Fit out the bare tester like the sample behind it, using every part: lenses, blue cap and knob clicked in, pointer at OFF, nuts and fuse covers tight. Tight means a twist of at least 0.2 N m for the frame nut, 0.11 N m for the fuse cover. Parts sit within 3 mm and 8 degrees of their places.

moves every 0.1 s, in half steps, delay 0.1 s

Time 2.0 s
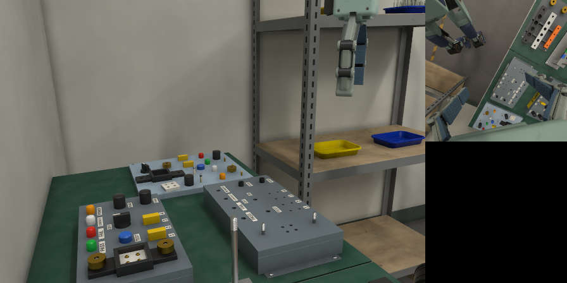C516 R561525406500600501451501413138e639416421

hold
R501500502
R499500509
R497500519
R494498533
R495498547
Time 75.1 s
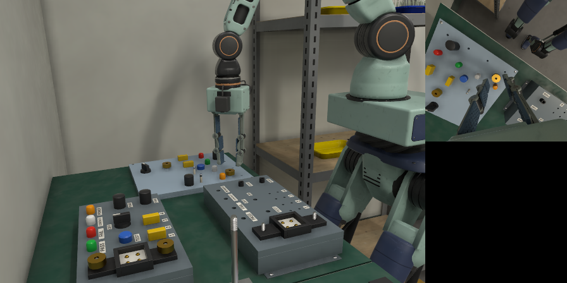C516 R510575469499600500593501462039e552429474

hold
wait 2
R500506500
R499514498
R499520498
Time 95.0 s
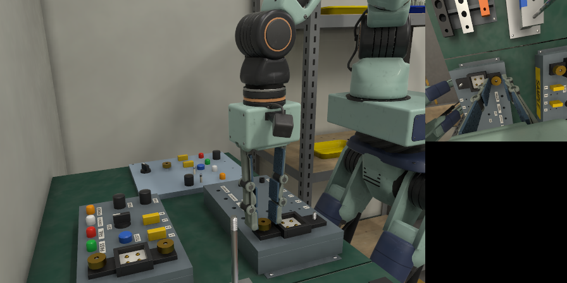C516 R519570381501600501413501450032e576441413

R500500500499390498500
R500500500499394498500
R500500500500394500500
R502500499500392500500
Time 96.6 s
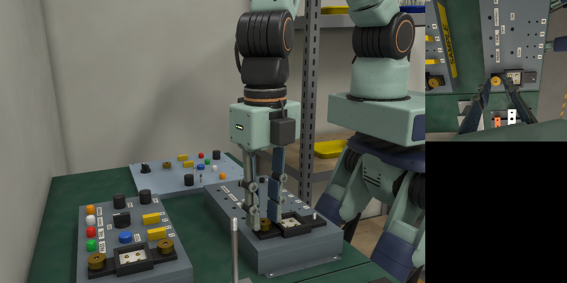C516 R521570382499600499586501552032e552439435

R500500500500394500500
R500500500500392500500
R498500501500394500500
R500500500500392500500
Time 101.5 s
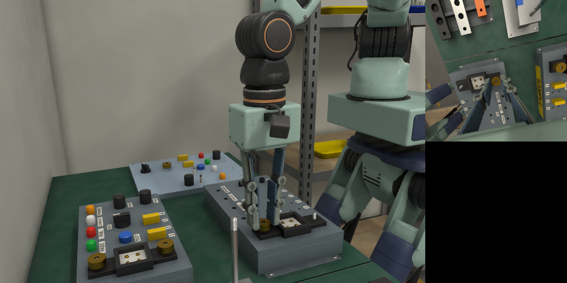C516 R519571381501600500403501474024e577441413

R502500499500608500500
R502500499500604500500e533522469
R502500499500594500500
R502500499500578500500
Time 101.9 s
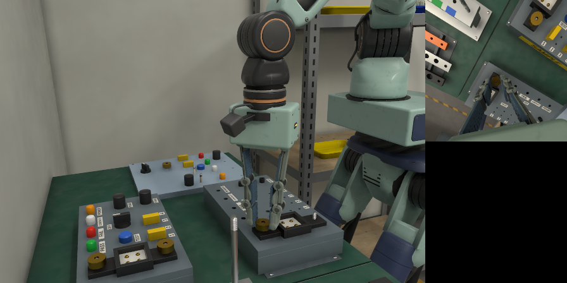C516 R519571382501600500414501550024e583445407

R502500499500546500500
R502500499500516500500
hold
hold
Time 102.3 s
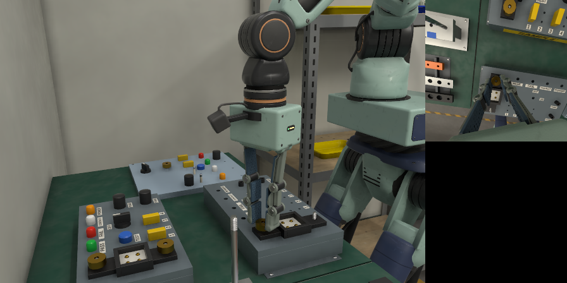C516 R519571382501600499432501573024e586447404

R502500499500498500515
R502500499500498500508
hold
hold
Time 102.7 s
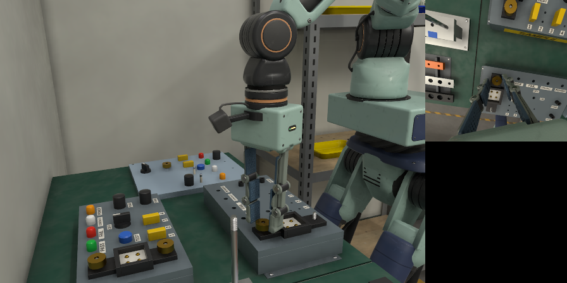C516 R519571381500600499432501573033e587447404

R498500501500494500500
R498500501500468500500
R499500503500438500500
R501500502500414500500
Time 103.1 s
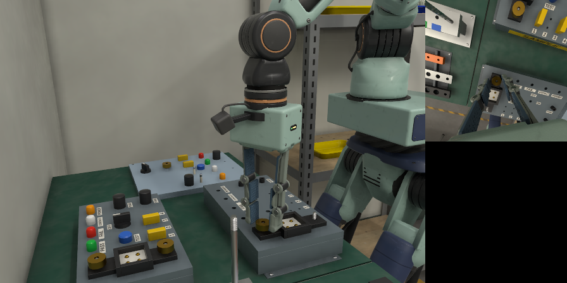C516 R519571381501600500420501560032e586446405

R500500500502400499500
R500500500500394500500
R500500500500392500500
R500498500500392500500
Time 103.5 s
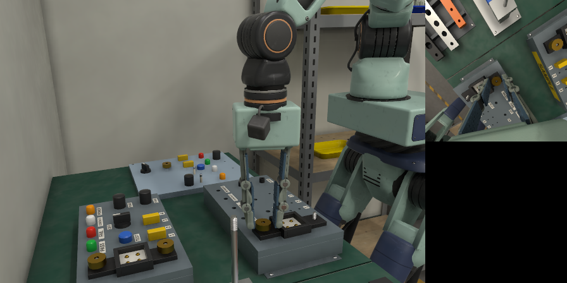C516 R519571381501600500401501490032e580443410

R499498498500390500500
R498500501500394500500
R500500500499392498500
R500500500499392498500
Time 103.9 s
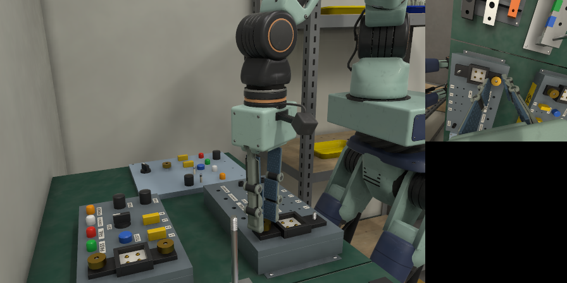C516 R520571381500600501440501420032e574440416

R500500500500392500500
R501500502500392500500
R501500502500394500500
R500500500500394500500
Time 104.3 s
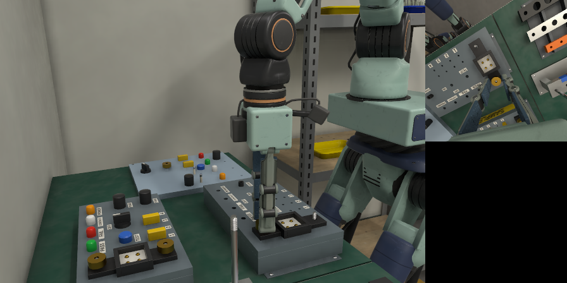C516 R521571381499600501518501402032e567438421

R500500500500394500500e477500518
R500500500500392500500
R500500500500390500500
R500500500500392500500
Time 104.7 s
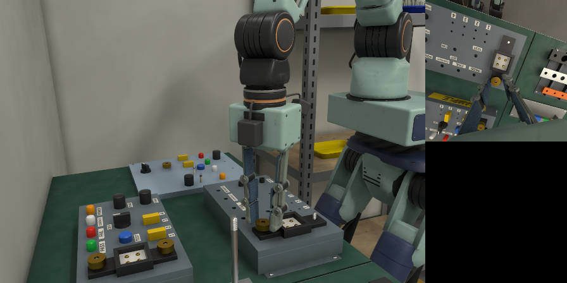C516 R521571381499600500584501445032e562438426

R499500498500394500500
R499500498500394500500
R500500500500392500500
R501500502500392500500
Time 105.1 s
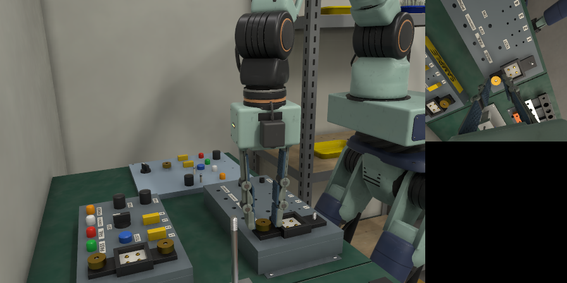C516 R521571382499600499597501523032e556438431

R501500502502392499500
R500500500500392500500
R499500498500392500500
R501500502500392500500
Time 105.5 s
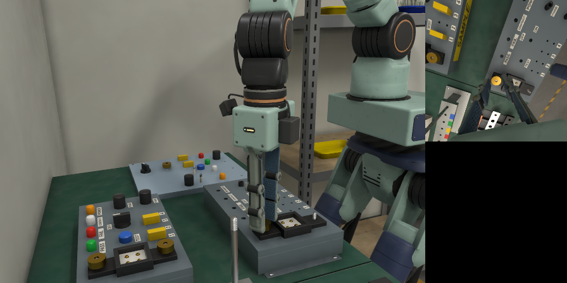C516 R520571382500600499549501587032e550439437

R500500500500394500500
R500500500500394500500
R500500500500396500500
R501500502499408498500
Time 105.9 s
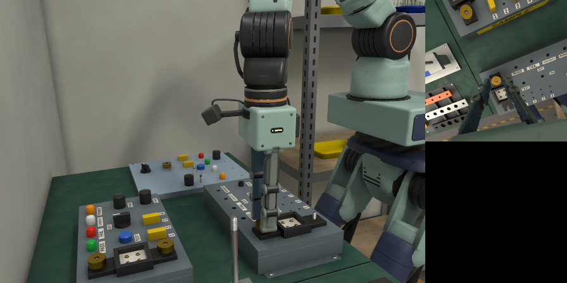C516 R519570382500600499471501596032e544442443

R501500502499422498500
R500500500500456500500
R499500498500486500500
R502500499500498500500
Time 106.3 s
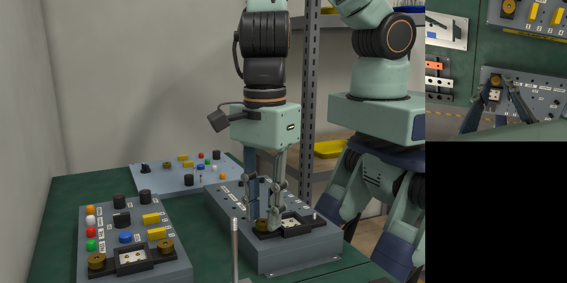C516 R519570382501600500431501573032e540445447

hold
hold
hold
R499500498
R499500498500500500468
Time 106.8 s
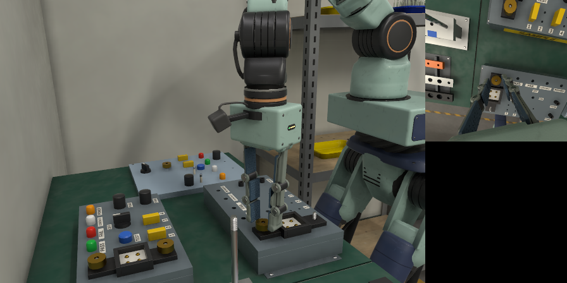C516 R519570382501600500431501573032e540445447

hold
hold
hold
hold
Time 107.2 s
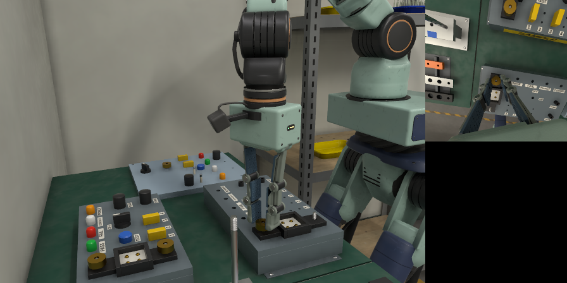C516 R519570382501600500431501573025e539445447

hold
R502500499500506500500
R502500499500532500500
R500500500500562500500e520488481
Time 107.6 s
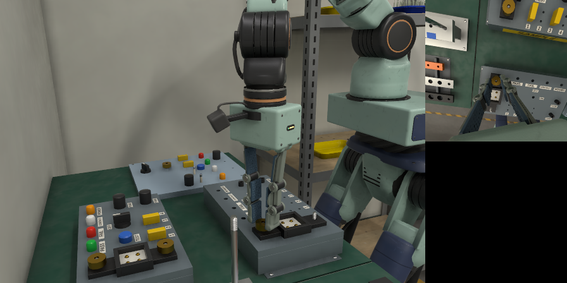C516 R519570382501600500435501576024e540445447

R500500500500586500500
R501500497500602500500
R502500499500606500500
R502502499500608500500
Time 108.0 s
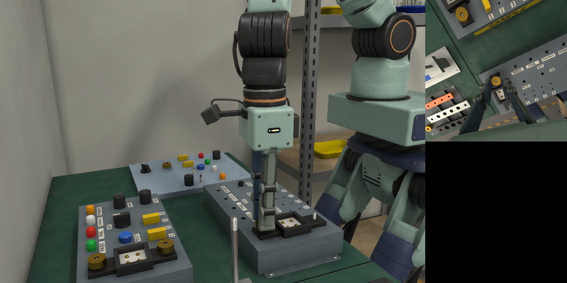C516 R519570382500600499496501600024e545442442

R500502500500610500500
R500502500500608500500
R500502500500608500500
R500502500500608500500
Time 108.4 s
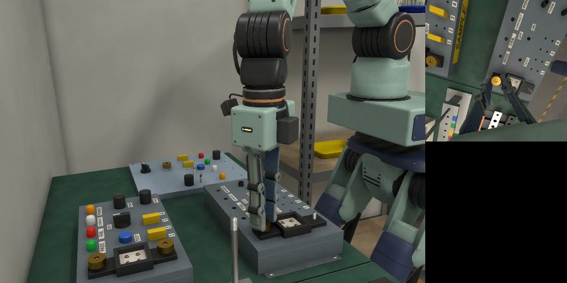C516 R520571382500600499570501571024e550439437

R500502500500606500500
R500502500500608500500
R500502500502608499500
R502502499502606499500
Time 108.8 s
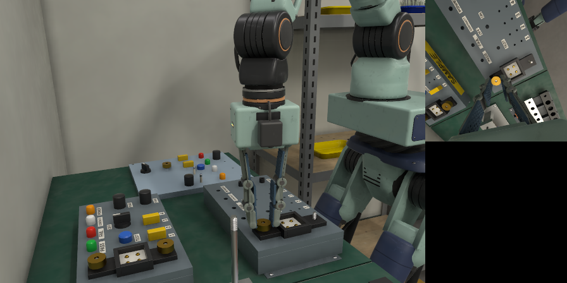C516 R521571382499600499600501498024e556438432

R502502499500608500500
R502502499500610500500
R502502499500608500500
R502502499500606500500
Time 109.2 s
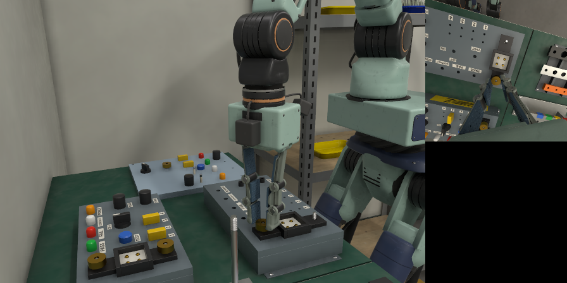C516 R521571381499600500566501425024e562438426

R502502499500606500500e531504470
R502502499500610500500
R502502499500606500500
R502502499500608500500
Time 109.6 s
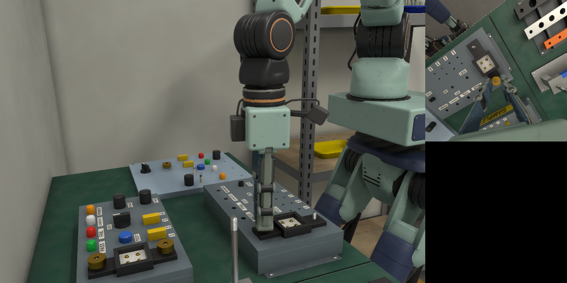C516 R520571381499600501492501400024e568438421

R502502499500608500500
R502502499500608500500
R502502499500608500500
R502502499500606500500
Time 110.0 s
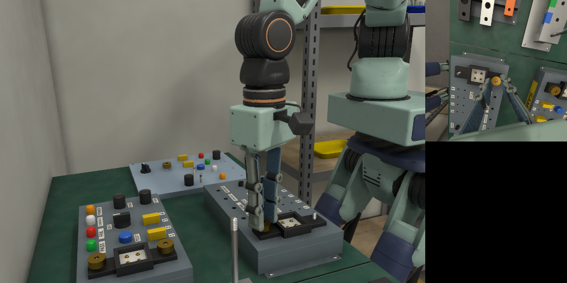C516 R519571381500600501421501438024e574440415

R502502499500608500500
R502502499500608500500
R501502497500606500500
R501502497500606500500
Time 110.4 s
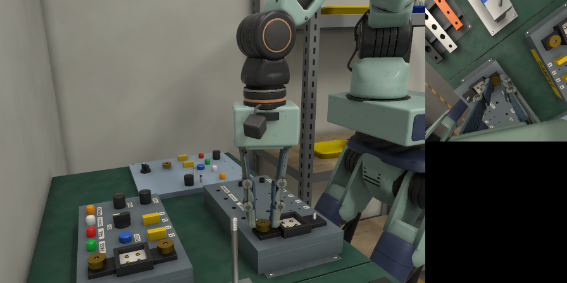C516 R519571381501600500401501515024e580443410

R501502497500594500500
R502502499500578500500
R500502500500546500500
hold
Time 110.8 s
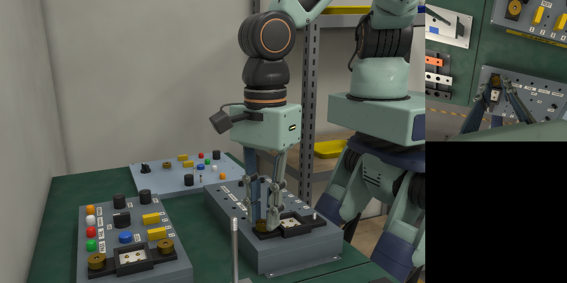C516 R519571382501600500430501571024e585446405

hold
hold
R500502500500500500514
R500502500500500500508
hold
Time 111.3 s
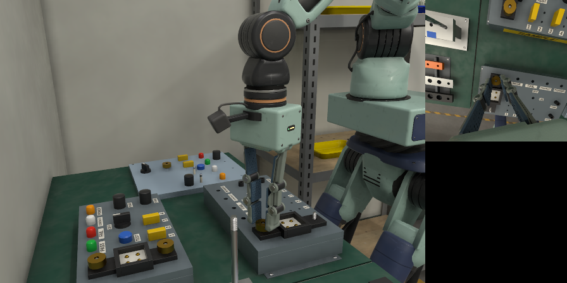C516 R519571382501600500431501573024e586447404

R500500500
R500498500500484500500e500500500
R500498500500454500500
R500500500500428500500
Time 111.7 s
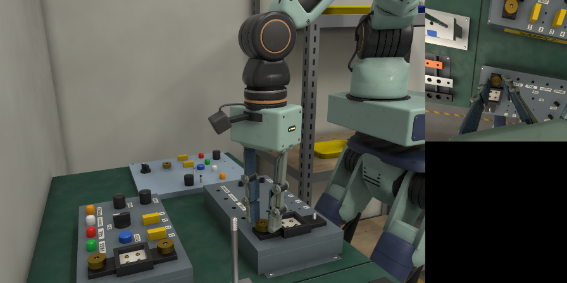C516 R519571382501600500428501570032e586447404

R498500501500410500500
R500500500500400500500
R499498498500398500500
R500498500500396500500
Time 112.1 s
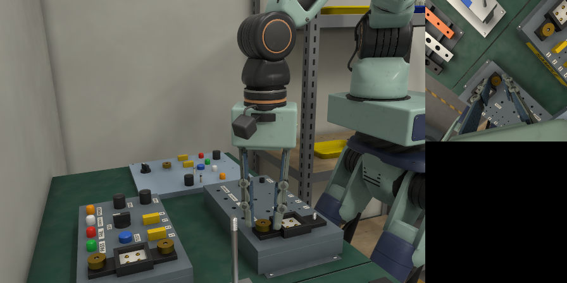C516 R519571381501600500401501513032e581443409

R498500501500398500500
R498500501500398500500
R500500500500396500500
R500500500499406498500
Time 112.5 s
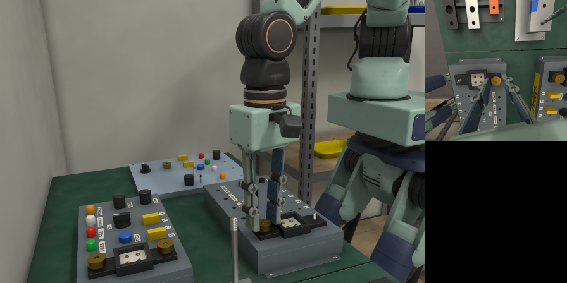C516 R519571381500600501420500440032e575440414

R500500500499416498500
R500500500500440500500
R502500499500472500500
R502500499
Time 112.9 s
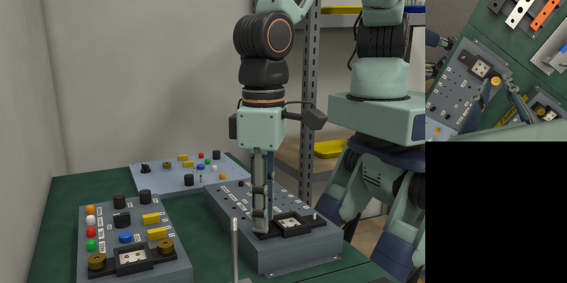C516 R520571381500600501466501406032e570439419

hold
hold
hold
hold
R499500503500500500468
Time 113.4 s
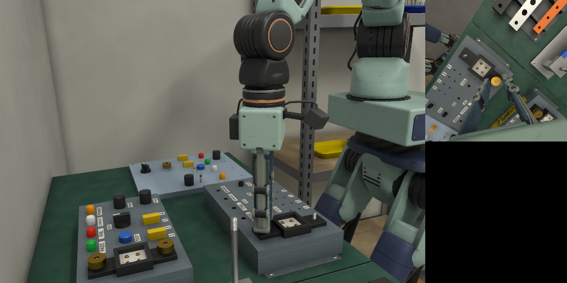C516 R520571380500600501472501404032e570439419

hold
hold
hold
hold
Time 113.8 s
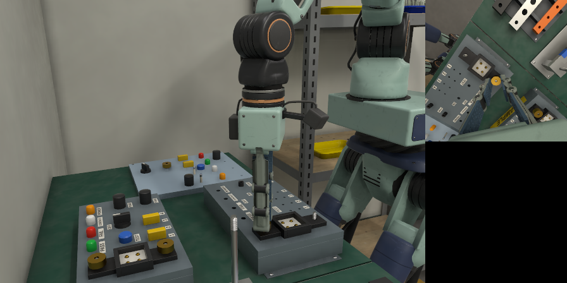C516 R520571381500600500472500404025e570439419

hold
R500500500500506500500
R501500502500530500500
R501500502502558499500
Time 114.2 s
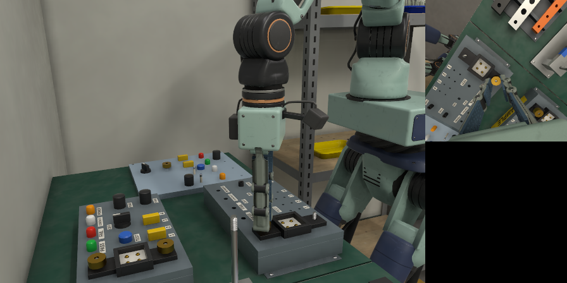C516 R520571381500600500468500405024e570439419

R501500502502582499500
R501500502502596499500e531512470
R498500501502602499500
R498500501501604502500
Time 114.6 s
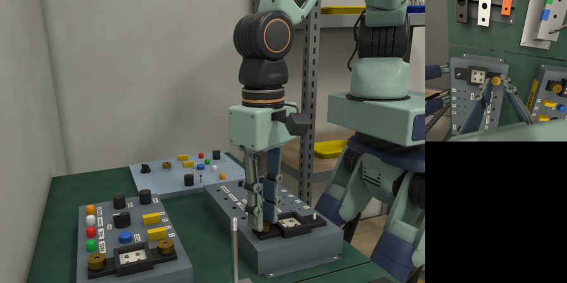C516 R519571381501600501419501441025e574440415

R500500500501604502500
R499500498500602500500
R499500498500592500500
R499500498501574502500
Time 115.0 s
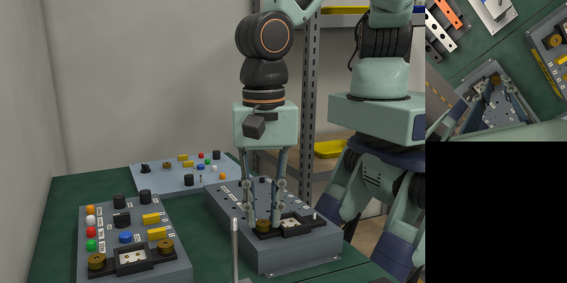C516 R519571381502600500401502512025e580443409

R498500501501544502500
R498500501
hold
hold
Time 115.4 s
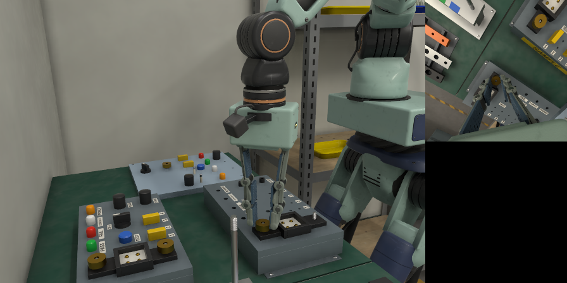C516 R519571382501600500407501537024e583445407

R498500501500502500514
R498500501500502500508
hold
hold
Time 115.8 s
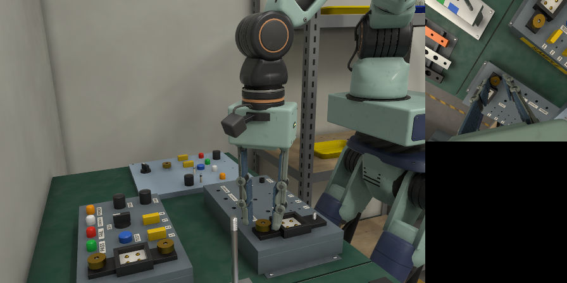C516 R519571382501600500408501538033e583445407

hold
hold
R500490500
R501482502
R496474510500490500500
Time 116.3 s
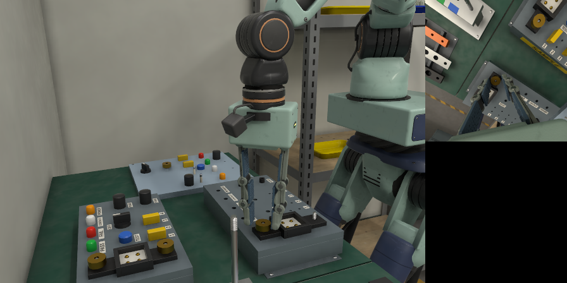C516 R519570382501600500408501538032e583444407

R487470522500480500506
R473472545500472500500
R465480568500468500500
R455486585500462500500
